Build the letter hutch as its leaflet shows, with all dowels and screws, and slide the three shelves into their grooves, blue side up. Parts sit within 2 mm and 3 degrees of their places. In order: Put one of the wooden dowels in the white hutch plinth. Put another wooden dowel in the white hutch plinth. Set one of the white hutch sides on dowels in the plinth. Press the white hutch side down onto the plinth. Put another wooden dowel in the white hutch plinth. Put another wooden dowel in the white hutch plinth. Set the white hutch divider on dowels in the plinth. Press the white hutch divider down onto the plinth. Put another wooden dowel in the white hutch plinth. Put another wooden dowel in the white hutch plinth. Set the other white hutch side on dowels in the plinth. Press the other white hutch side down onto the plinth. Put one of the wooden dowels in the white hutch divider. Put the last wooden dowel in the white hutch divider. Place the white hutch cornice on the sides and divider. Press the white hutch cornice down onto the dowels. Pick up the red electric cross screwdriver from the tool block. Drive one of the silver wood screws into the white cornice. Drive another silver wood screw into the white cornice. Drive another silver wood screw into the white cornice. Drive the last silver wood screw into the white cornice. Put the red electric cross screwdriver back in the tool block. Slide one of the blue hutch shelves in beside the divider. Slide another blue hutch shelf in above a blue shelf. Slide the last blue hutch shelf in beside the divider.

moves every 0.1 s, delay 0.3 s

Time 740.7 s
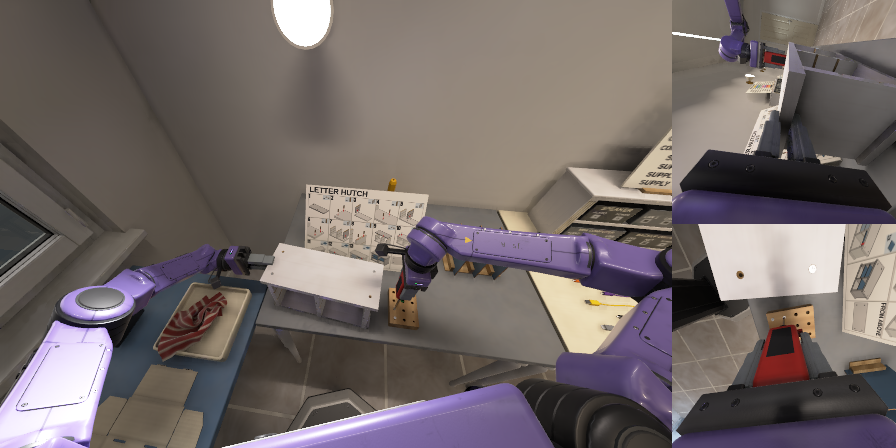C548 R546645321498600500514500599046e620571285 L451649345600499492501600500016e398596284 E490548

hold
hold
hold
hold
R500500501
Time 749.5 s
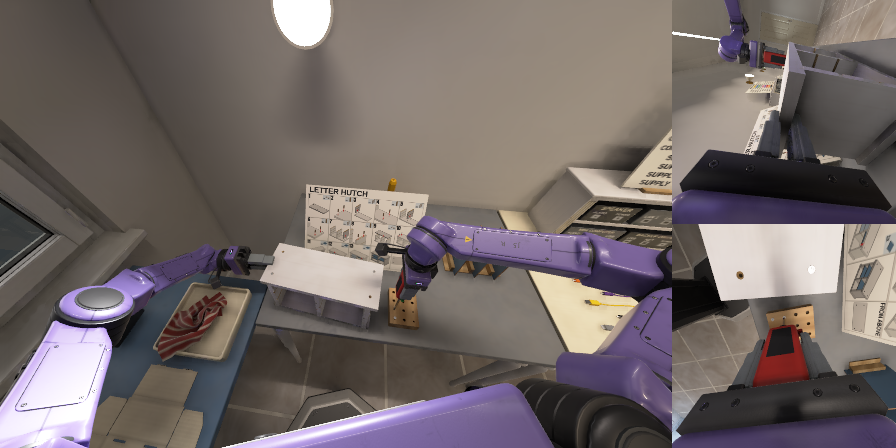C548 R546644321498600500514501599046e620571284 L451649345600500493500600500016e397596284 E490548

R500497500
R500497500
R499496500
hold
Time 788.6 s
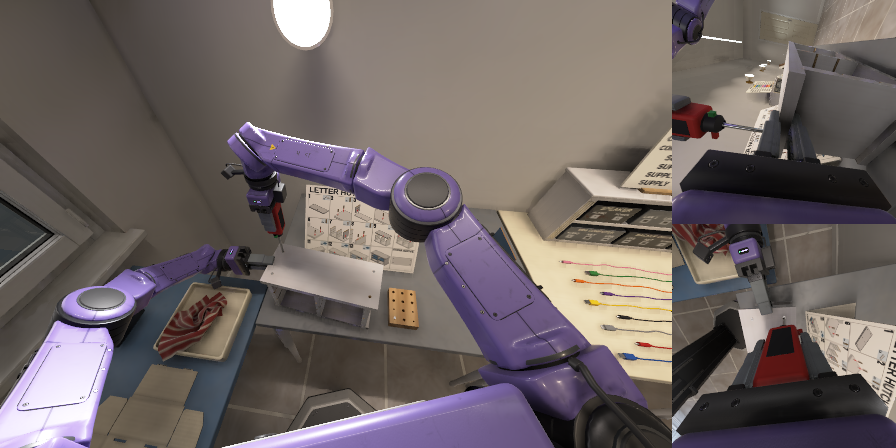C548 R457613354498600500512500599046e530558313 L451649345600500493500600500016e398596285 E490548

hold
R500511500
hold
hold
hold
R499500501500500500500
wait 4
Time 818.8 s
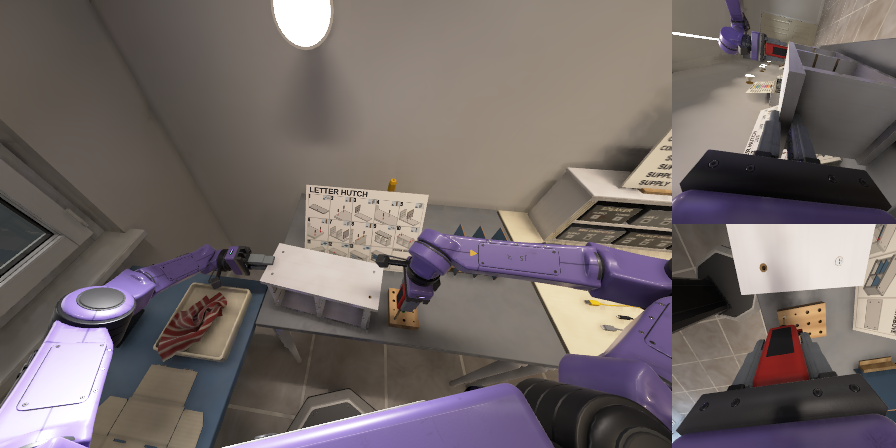C548 R545646314498600500515500599046e621572282 L451649345600499492501600500016e398596284 E490548

R500500500500508500500
R500500500500508500500
R500500500500508500500
R500500500500508500500
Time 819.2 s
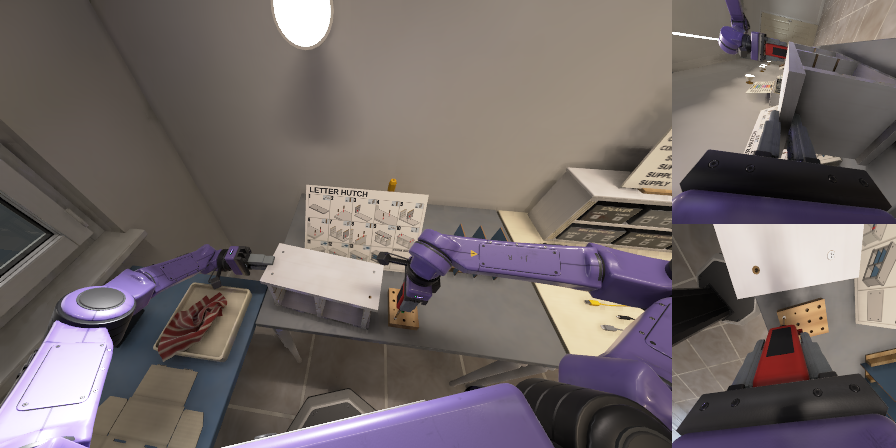C548 R545646314498600500526500597046e622572282 L451649345600499492501600500016e398596284 E490548

R500500500500508500500
R500500500500508500500
R500500501500508500500
R498500501500508499500
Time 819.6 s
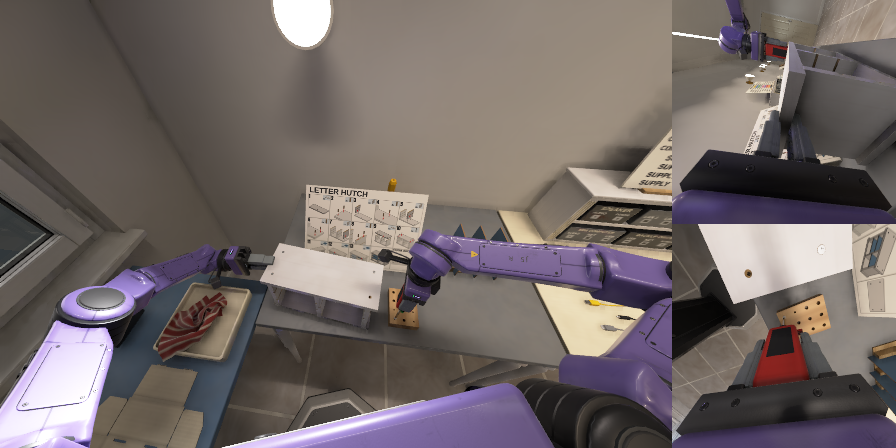C548 R545646314498600501536500593046e622572281 L451649345600499492501600500016e398596284 E490548

R498500501500508499500
R500500500500508500500
R501500500500508501500
R500500500500508500500
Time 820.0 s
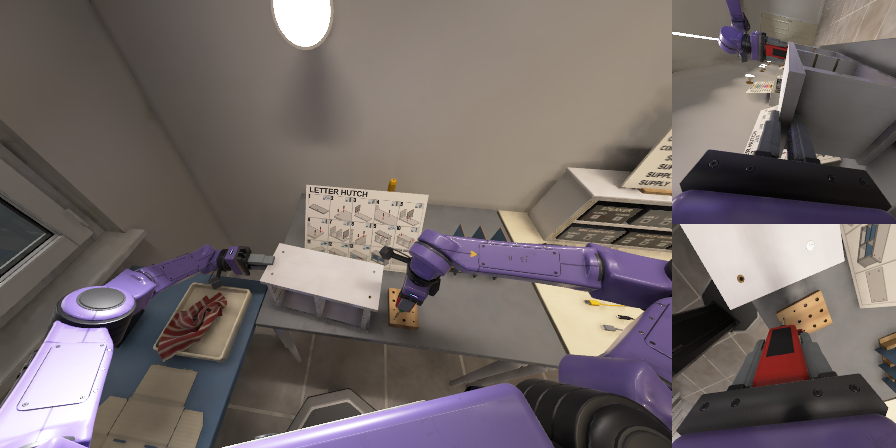C548 R545646314499600501546500589046e621572282 L451649345600499492501600500016e398596284 E490548

R500500500500508500500
R500500501500508500500
R500500500500508500500
R500500500500508500500
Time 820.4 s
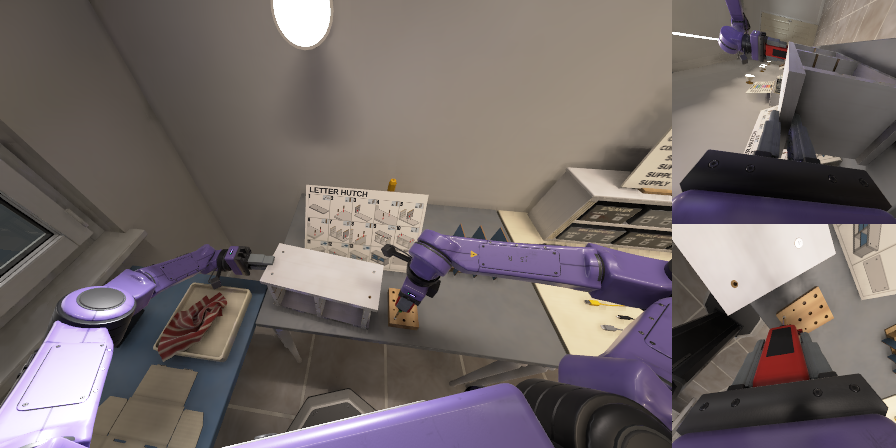C548 R545646314498600501555500584046e621572282 L451649345600500492500600500016e398596284 E490548

R500501500500508500500
R500500500500508500500
R500500500500508500500
R500500500500508500500
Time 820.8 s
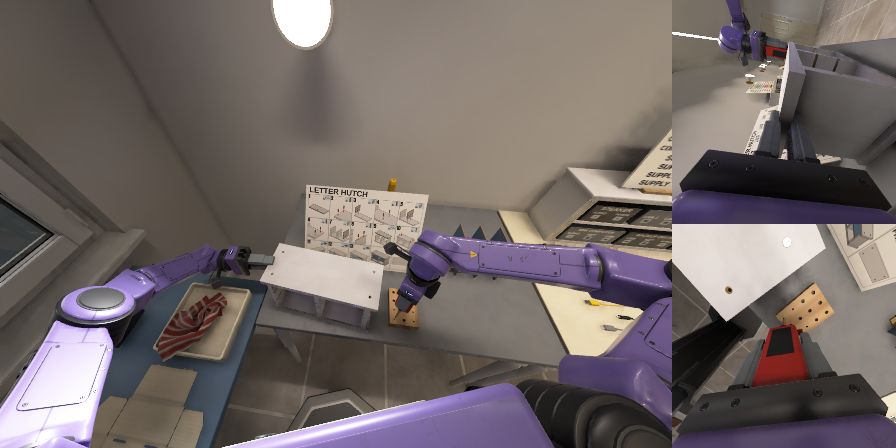C548 R545646314498600501562500578046e621572282 L451649345600500492500600500016e398596284 E490548

R500500500500508500500
R500500500500508500500
R500501500500508500500
R500500500500508500500
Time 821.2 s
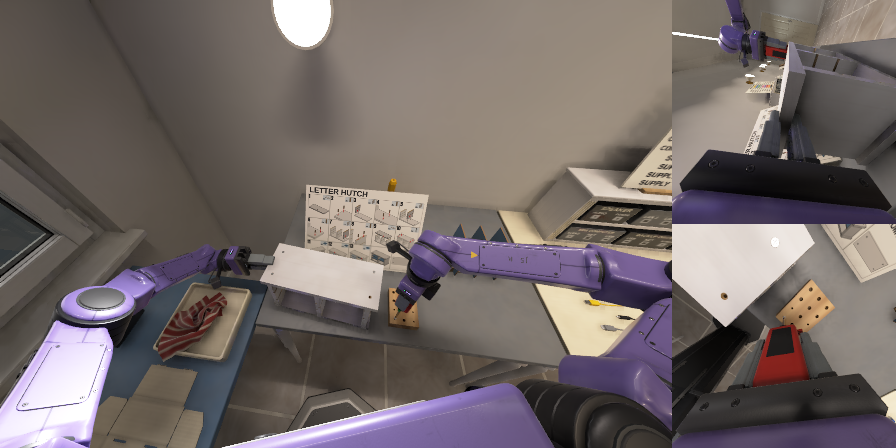C548 R545646314498600501571500571046e622573281 L451649345600500492500600500016e398596284 E490548

R500500500500508500500
R500500500500508500500
R500500500500508500500
R499500500500508499500
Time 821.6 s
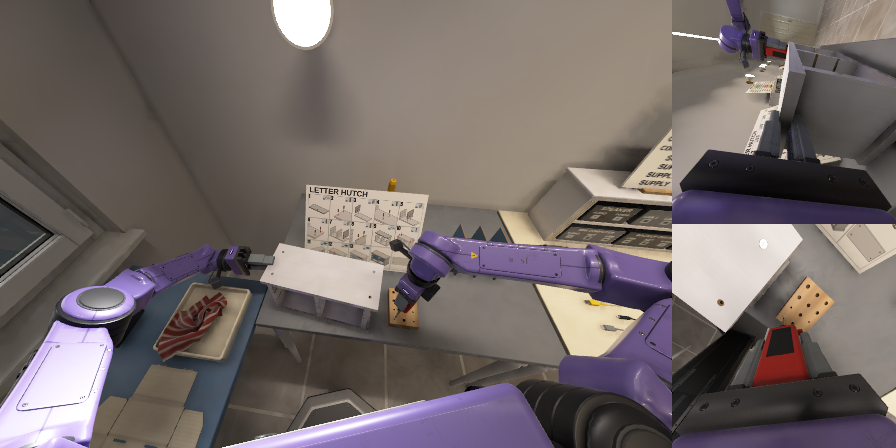C548 R545646314498600502577500564046e622573281 L451649345600500492500600500016e398596284 E490548

R499500501500508499500
R500500501500508500500
R500500501500508500500
R500500500500508500500
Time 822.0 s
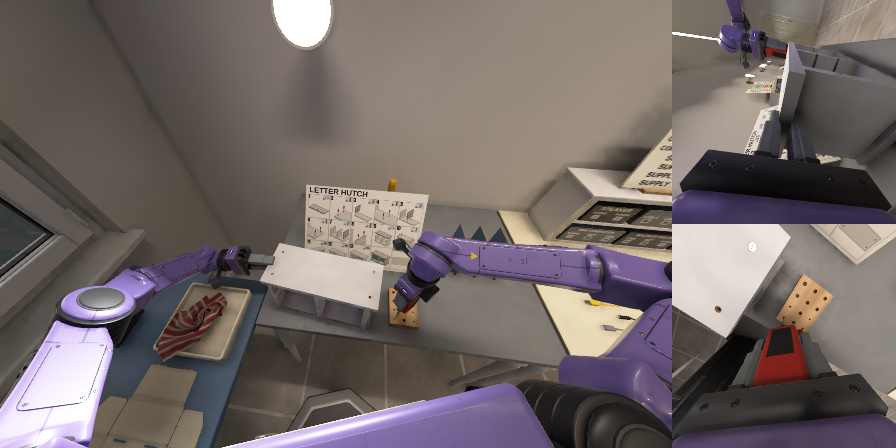C548 R545646314499600502583500556046e622573281 L451649345600500492500600500016e398596284 E490548

R500500500500508500500
R500500500500508500500
R500500500500508500500
R500500500500508500500
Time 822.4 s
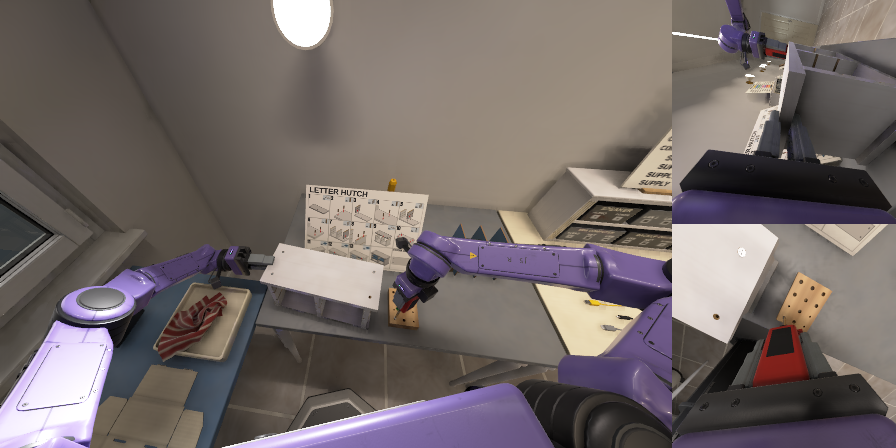C548 R545646314499600502588500547046e621573282 L451649345600500492500600500016e398596284 E490548

R500500500500508500500
R500500500500508500500
R500500500500508500500
R500500500500507500500
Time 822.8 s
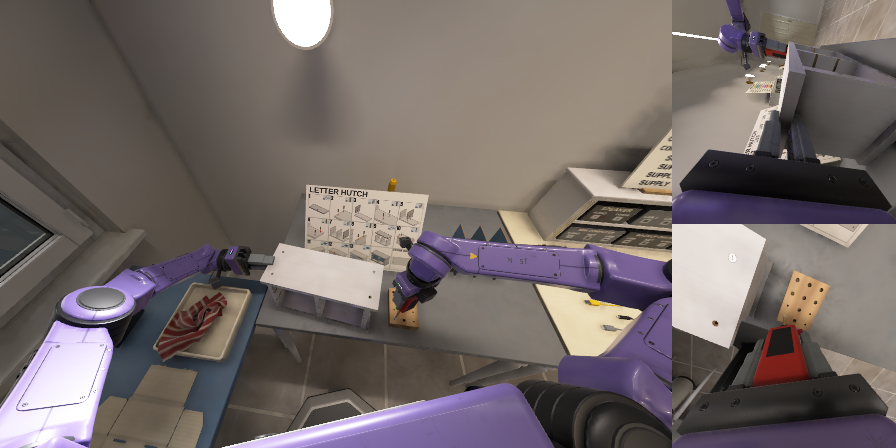C548 R545646314499600502593500536046e622573282 L451649345600500492500600500016e398596284 E490548

hold
hold
hold
R500501500
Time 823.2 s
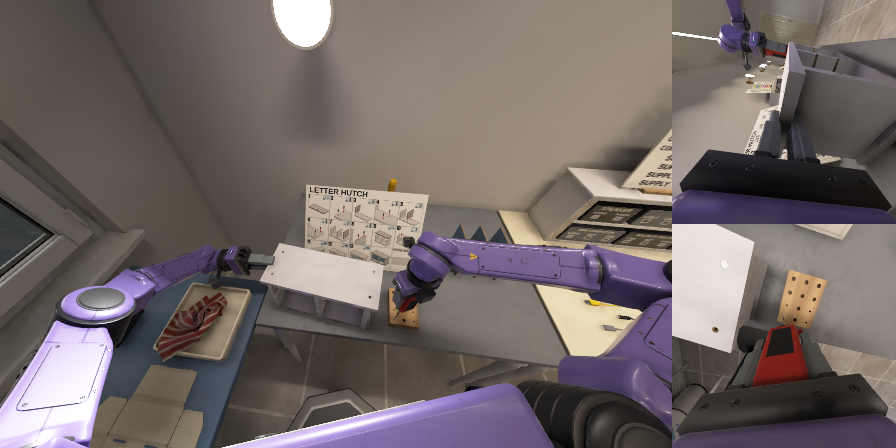C548 R545646314499600502596500528046e622573282 L451649345600500492500600500016e398596284 E490548

hold
hold
hold
R500502501
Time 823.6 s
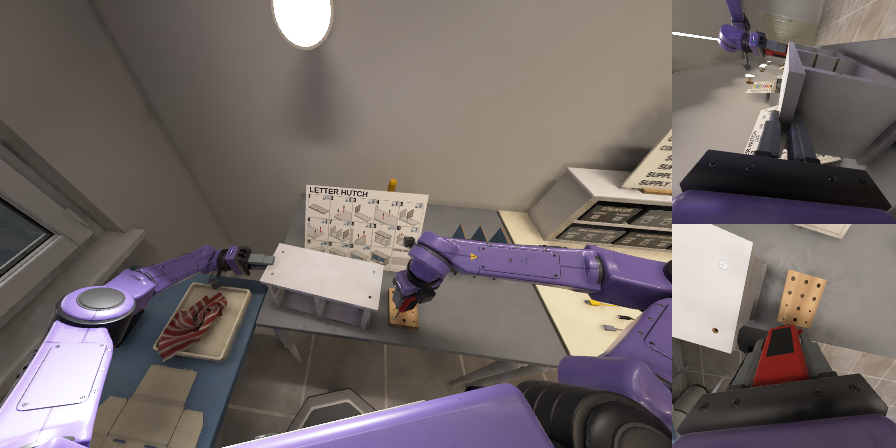C548 R545646314499600502596500528046e622573282 L451649345600500492500600500016e398596284 E490548

hold
hold
R500501500
hold
